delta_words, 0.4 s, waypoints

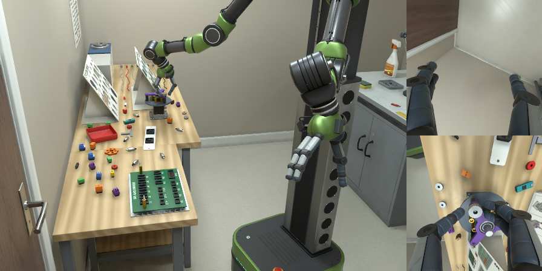R -196 705 1975, -7 100 -2, -95 -7 -29, 34, tips 0 -26 145, 12 25 146, -12 25 146. L 263 470 763, -15 88 -46, 87 33 35, 126, tips 0 75 145, 12 -74 147, -12 -74 147. Base. Camera 1654, 0 43 90, 100 -1 0

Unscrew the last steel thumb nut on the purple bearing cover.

R right 1 near 1 cw 40 open 1t500499500i500501500m500500500 L right 0 tipaway 0 B500500500
